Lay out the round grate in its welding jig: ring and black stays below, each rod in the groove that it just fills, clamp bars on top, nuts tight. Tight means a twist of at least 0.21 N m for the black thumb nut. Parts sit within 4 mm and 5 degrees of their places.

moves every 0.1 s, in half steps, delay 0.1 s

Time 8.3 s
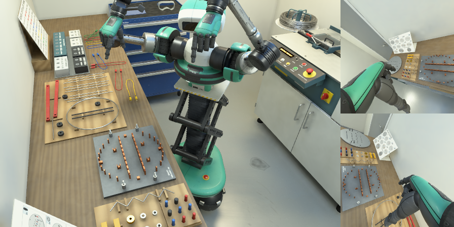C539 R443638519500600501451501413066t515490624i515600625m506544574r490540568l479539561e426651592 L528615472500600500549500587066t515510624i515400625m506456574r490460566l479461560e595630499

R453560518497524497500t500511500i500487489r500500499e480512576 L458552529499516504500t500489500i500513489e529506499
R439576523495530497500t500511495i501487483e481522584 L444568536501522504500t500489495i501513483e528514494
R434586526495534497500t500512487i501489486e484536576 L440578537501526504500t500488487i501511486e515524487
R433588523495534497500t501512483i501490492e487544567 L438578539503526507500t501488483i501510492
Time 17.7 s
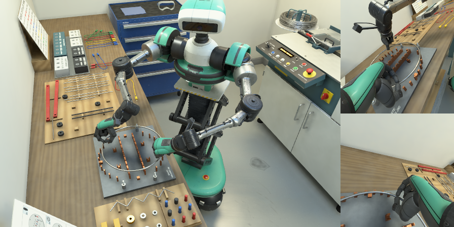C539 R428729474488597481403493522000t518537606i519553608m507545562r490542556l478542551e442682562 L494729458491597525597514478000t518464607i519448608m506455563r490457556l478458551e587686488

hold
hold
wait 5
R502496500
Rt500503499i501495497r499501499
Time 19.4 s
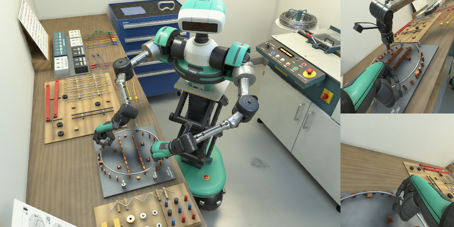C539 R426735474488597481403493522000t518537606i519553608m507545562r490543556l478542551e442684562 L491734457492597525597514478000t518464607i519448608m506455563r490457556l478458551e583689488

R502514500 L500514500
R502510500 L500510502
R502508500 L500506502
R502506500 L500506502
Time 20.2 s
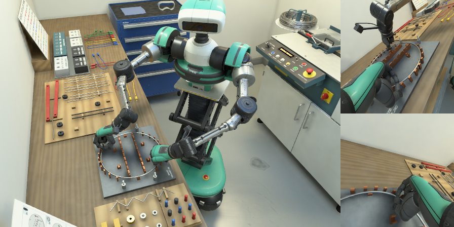C539 R426739474488597480403493522000t518538606i519553608m507545562r490543556l478542551e443686562 L491738457491597524597514478000t518464607i520448608m506455563r490457556l478458551e582690489

Rt500498500i500501500 Lt500501500
Rt500497500i500502500 Lt500502500i500497500
Rt500497500i500503500 Lt500503500i499497500
Rt500495501i499506500m500500502r500499501l500499501 Lt500506500i499493500m500501502r500501501l500501501
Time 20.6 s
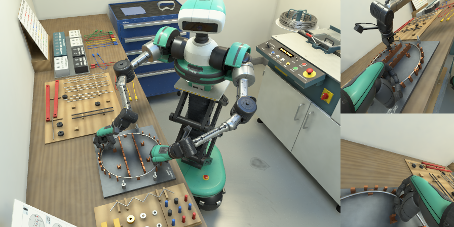C539 R426739474488597480403493522000t518536606i519555608m507545562r490543556l478542551e443686562 L491738457491597524597514478000t518465607i519447608m506455563r490457556l478458551e582690489

Rt500497501m500499506r500499502l500500503 Lt500503500i499493500m500501505r500501502
Rt500497501m500498507r500498506l500499504 Lt500500499m500501506r500502506l501502505
Rt500497501m500499507r500499504l501497504 Lm500500506r500501504l501501503
R502498500m499500506r501497504l501498505 L500498500m500500506r500501503l501501506
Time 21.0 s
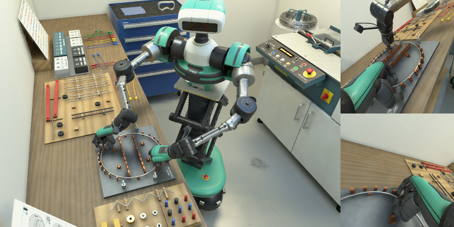C539 R426739474488597480403493522003t518534606i518561608m507543568r490541559l478541554e443686562 L491738457492597524597514478006t518468607i518439608m506456568r490459559l478460554e582690489

R502490500t500496501r501498503 L500490500m500500505r500502503
R502478500r500499503 L502478500m500501504r500502503l500501504
R502464500i500500499m500500502l501500502 L502464500m500500502r500501503l500500502
R500456502t500501500r500500502e492476500 L501456502m500500501l500500501
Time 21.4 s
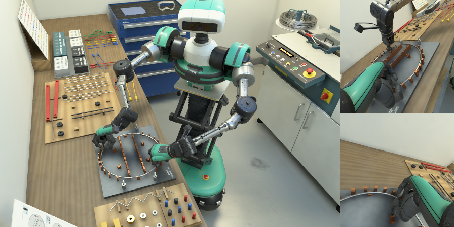C539 R426736474488597480403493522007t518530607i518561609m506543573r490539563l478539558e442685562 L491735457491597524597514478005t518468606i518439608m506457574r490461563l478461559e583689488

R500458502t500502499r500500502 L501460502r500499501
R498468501r500501501 L500468500r500499501
R500480500t500502500r500501501 L500480500r500499501
Rt500501500 Lr500499501
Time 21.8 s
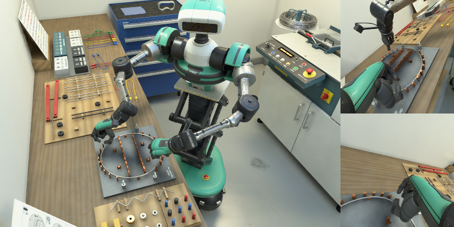C539 R426728474488597480403493522005t518532606i518561608m506543574r490540565l479539560e441681562 L491727457491597524597514478005t518468606i518439608m506456574r490460565l478461559e584686488

hold
hold
R499484504 L500484500498498500500e505486497
R496468509500496500500 L502464500496496499500e513476495
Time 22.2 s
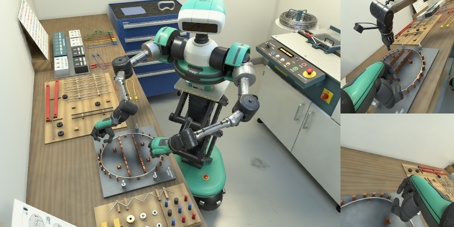C539 R426727474488597480403493522004t518533606i518561608m506543574r490540566l479539560e441681562 L491726457492597524597514479005t518468606i518439608m506456574r490460566l478461559e584685487

R488466526502476499500 L518436502496492499500
R481476547505452497500 L540424505497488497500
R476484558507440497500t500502499i500498499m500501499r500500499l500500499 L568430508495488497500
R476492558506436499500t500501500i500499500m500501500r499500500l499500500e440488607 L590450509493488496500
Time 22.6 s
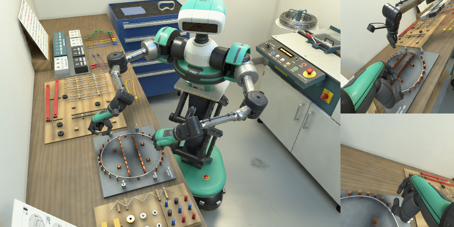C539 R422722482495598481400494493004t518533606i518561608m506543574r490540566l479539560e430679577 L499712458491598519598511485005t518468606i518439608m506456574r490459566l478461559e596679487

R477498556506434499500t500502499i500498499l500500499 L605468508495486497500
R477498556508434500500t500500501i500500501m500500501r500500501l500500501 L611478507495486497500e611484528
R477500556508436502500l501500500 L611484507495488497500e603482534
R474498558506436501500 L611484507495488497500
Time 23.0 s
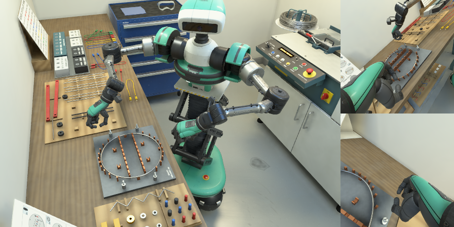C539 R418721493502599486412495452003t518534606i518560608m506544574r490540566l479539560e423677594 L519707459492599514599509494005t518468606i518439608m506456574r490459566l478461559e614677490

R474500558506436501500t500499500 L611482507497488497500
R475498556505436503500 L611482507497488495500
R477500556505434503500 L611484507495488495500
R477502556505434503500 L610484505495488495500
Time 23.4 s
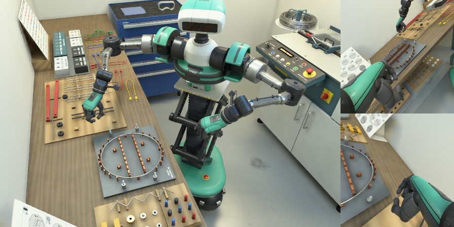C539 R413722505506600492444496417004t518533606i518561608m506543574r490540566l479539559e420676613 L543703461493599509600507503005t518468606i518439608m506456574r490459566l478461559e634674500

R477504556505436505500 L609482507497486495500
R477510556505436505500 L611482507497486495500
R477516554505436505500 L612482505495488495500
R478518550503436505500 L610484505496488493500
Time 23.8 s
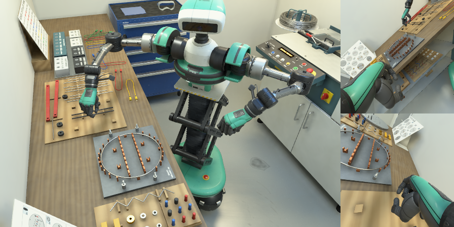C539 R409723517504600498489499401004t518533606i518561608m506543574r490540566l479539559e421675625 L567699462495600504599504513005t518468606i518439608m506456574r490459566l478461559e649670516

R481522545501442504500 L605484506497488493500
R485524538501450506500 L597484506497488495500e529494560
R489520528501464504500 L575486503497492497500e520500546
R494512517501478502500 L553492502499494498500e511494531
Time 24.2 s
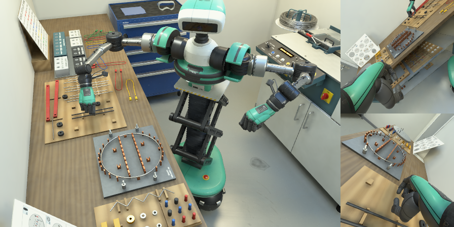C539 R405728527500600499531499405004t518533606i518561608m506543574r490540566l479539559e422675628 L590696464498600500597502522005t518468606i518439608m506456574r490459566l478461559e659667533

R496508509502490500500 L533498501501496496500e506496518
R497506505 L518498500
L511494498498498500500
R500500502500500500500 L508498502
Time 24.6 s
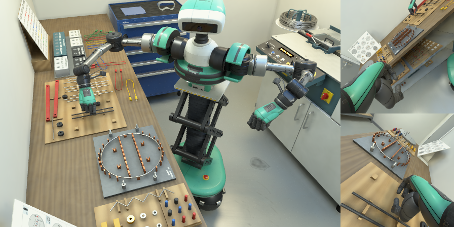C539 R404729528500600500535500406004t518533606i518561608m506543574r490540566l479539559e422676628 L595695464500600500597500525005t518468606i518439608m506456574r490459566l478461559e660667536

hold
hold
hold
hold
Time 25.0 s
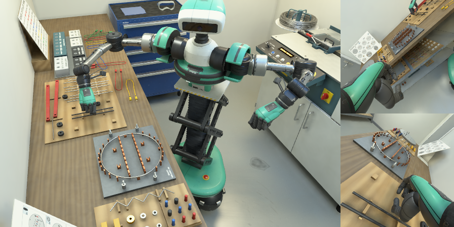C539 R404729529500600500535500406004t518533606i518561608m506543574r490540566l479539559e422676628 L595695464500600499597500525005t518468606i518439608m506456574r490459566l478461559e660667537

hold
R497506514509500496500
R492514525518502492500
R490522535525504487500
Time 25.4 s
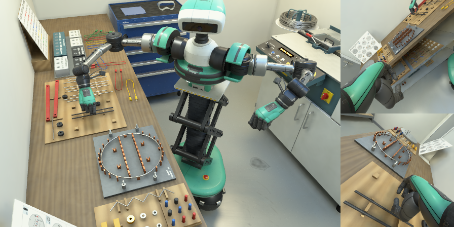C539 R404731531503600506535505406004t518533606i518561608m506543574r490540566l479539559e422676627 L595695464500600499597500525005t518468606i518439608m506456574r490459566l478461559e660667537

R489530539530506484500
R491536529528504486500e496502472
R494536515521504490500
R497526503511502496500
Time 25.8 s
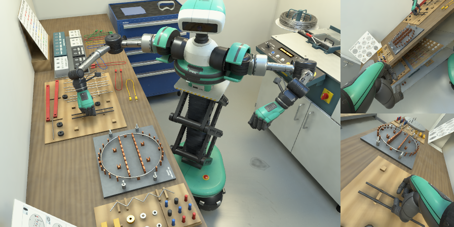C539 R402737538513596525533519408004t518533606i518561608m506543574r490540566l479539559e421677622 L595695464500600499597500525005t518468606i518439608m506456574r490459566l478461559e660666537

R500520502
R500512500
R500508500
hold
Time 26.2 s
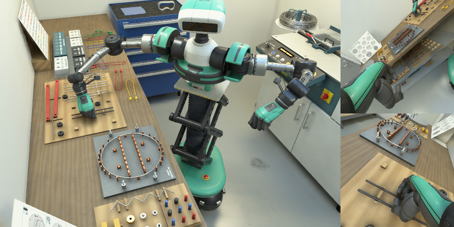C539 R402741538513595527533521408004t518533606i518561608m506543574r490540566l479539559e421678621 L595695464500600500597500525005t518468606i518439608m506456574r490459566l478461559e660666537

hold
Rt500503500i500497500
Rt500505500i501494500
hold
Ri501494499
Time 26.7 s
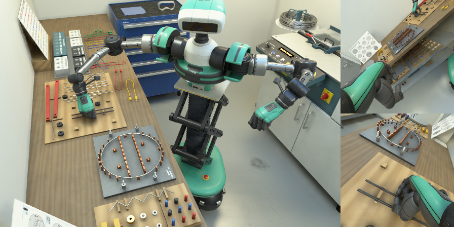C539 R402741538513596526533521408000t518536606i519557609m506543574r490540566l479539559e421678621 L595695464500600500597500525005t518468606i518439608m506456574r490459566l478461559e660666537

Ri501495499
Rt500501500i500498500
Rt500499499i500499499m500500499
Rt500501498i500497498m500500497r500500497l500500498
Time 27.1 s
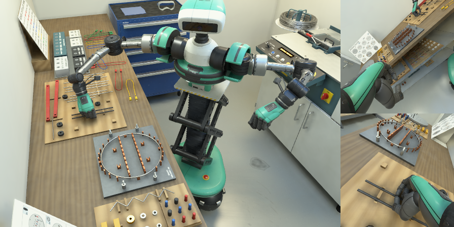C539 R402741538513596526533521408000t518537607i519554609m506543574r490540566l479539559e421678621 L595695464500600500597500525005t518468606i518439608m506456574r490459566l478461559e660666537

hold
Rt501504498i501495498m500500497r500500497l501500497
R500500502m500500497r500500497
Rm500500497r500500497l501501497
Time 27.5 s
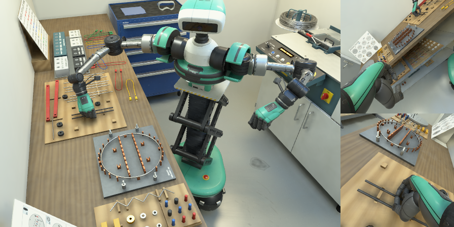C539 R402741538513596526533521408000t518537606i519553608m506544570r490540563l479539557e421678621 L595695464500600500597500525005t518468606i518439608m506456574r490459566l478461559e660666537

Rm500500497r500500497
R500498502m500500497r500500497l500500498
R501484502m500500497l500500498
R502466500498502500500
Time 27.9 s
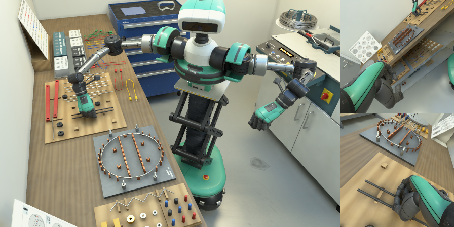C539 R402740539513595527533521408000t518537606i520553608m506544567r491540559l479539554e421678621 L595695464500600500597500525005t518468606i518439608m506456574r490459566l478461559e660666537

R502440499494514499500t500504498m500500497r499501498l500501498
R508422494490526498500
R525426481488534497500
R545444467486536497500
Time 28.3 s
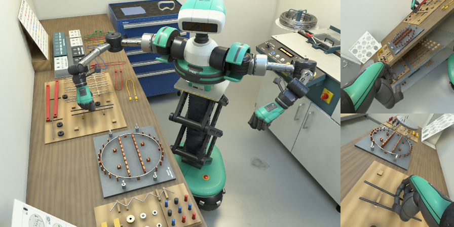C539 R403727537517597520520516403000t518537606i520553608m506544564r490540558l479540552e421675626 L595695464500600500597500525005t518468606i518439608m506456574r490459566l478461559e660666537

R559468456486536497500m500501500r500502499l500501499
R567486450486536499500
R570496446485536501500
R572498447485536501500
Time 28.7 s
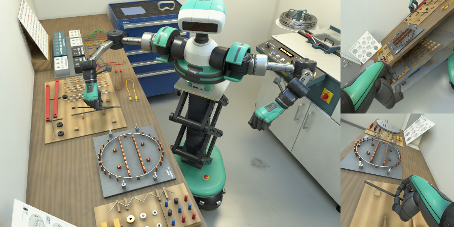C539 R416722527521598505494506400000t518537606i520553608m506544564r490542557l478541551e422674631 L595695464500600500597500525005t518468606i518439608m506456574r490459566l478461559e660666537

R572500447485538501500
R572500447487538503500
R572500447487536503500e492502463
R572500447487536503500
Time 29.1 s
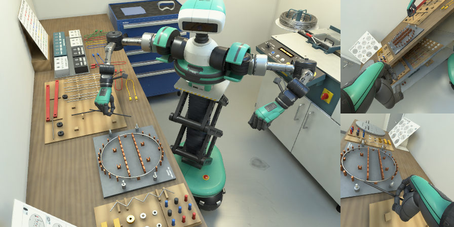C539 R434722513518598489464496407000t518537606i520553608m506545564r490542556l478541551e421675626 L595695464500600499597500525005t518468606i518439608m506456574r490459566l478461559e660666537

R572498445487538505500
R572500445488538507500
R572500445488538507500
R572498445488538507500
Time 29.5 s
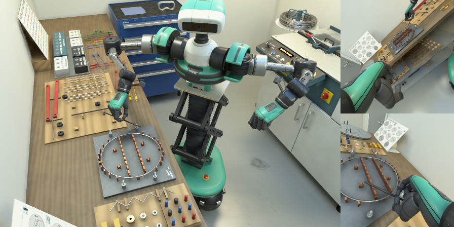C539 R447722503510597478444487418000t518537606i520553608m506545564r490542556l478541551e420677615 L595695464500600499597500525005t518468606i518439608m506456574r490459566l478461559e660667537

R572498445488538509500
R572502445489538510500e537520367
R572506445491538510500e552518364
R572510445493538511500e568520368
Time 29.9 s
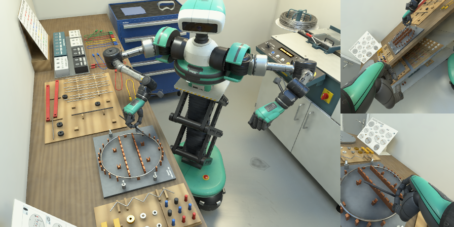C539 R462722491496595468425476438000t518537606i520553608m506545564r490542556l478541551e425682590 L595695464500600499597500525005t518468606i518439608m506456574r490459566l478461559e660667537

R570524446493538511500e579526379
R565530451493536511500e588526395
R549532464496528509500e577524423
R534528477498520508500e559518450
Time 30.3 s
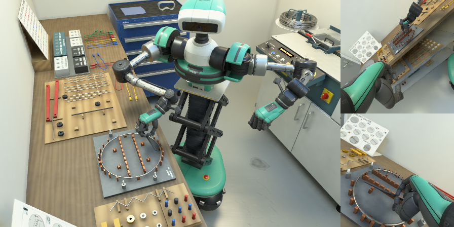C539 R477727479479592467413467463000t518537606i520553608m506545564r490542556l478541551e445688561 L595695464500600500597500525005t518468606i518439608m506456574r490459566l478461559e660666537

R520522486499514504500
R512512491500508502500
R507506496 L500498500
R505504497
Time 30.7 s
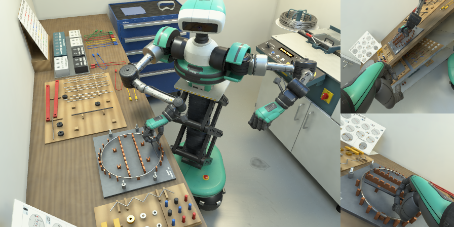C539 R480731477474591469412465469000t518537606i520553608m506545564r490542556l478541551e450690556 L595695464500600500597500525005t518468606i518439608m506456574r490459566l478461559e660666537

hold
hold
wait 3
R490502489
R482506479500502502500
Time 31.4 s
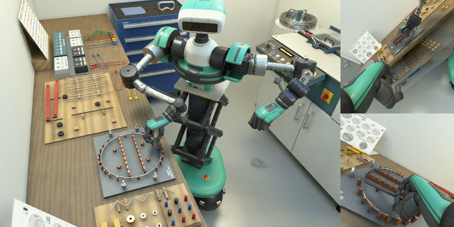C539 R480731476474591469412465469000t518537606i520553608m506545564r490542556l478541551e451690556 L595695464500600500597500525005t518468606i518439608m506456574r490459566l478461559e660666537

R476510472t501503499i500495497r500501500
R474512471498502500500
R481518477
R489524487500502500500
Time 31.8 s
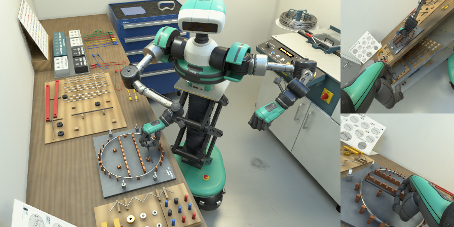C539 R475733471474591469411464470000t518537606i519552608m506545564r490543557l478541551e452691555 L595695464500600500597500525005t518468606i518439608m506456574r490459566l478461559e660666537

R495522495
R500514500e500500498
R500510502
R500510500t500503499i500497498
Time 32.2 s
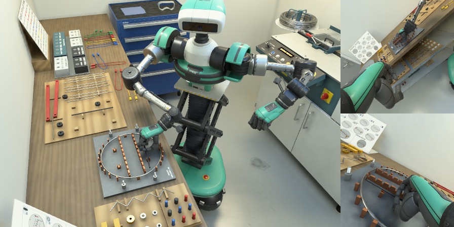C539 R474737469473591469411464471000t518537606i519552608m506545564r490543557l478541551e453692555 L595695464500600499597500525005t518468606i518439608m506456574r490459566l478461559e660666537

Rt500501499i500499499
Rt500499500i500501500
R500498502
Rt501498500i500502500
